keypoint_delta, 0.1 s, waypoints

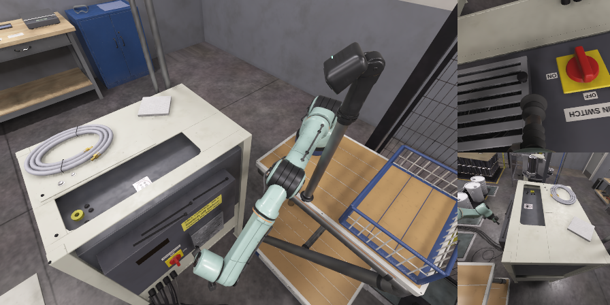R -127 955 285, -28 88 38, -76 4 -65, 40. Camera 1745, 0 74 67, 100 0 0

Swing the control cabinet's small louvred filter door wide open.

R496511503497496506502501501
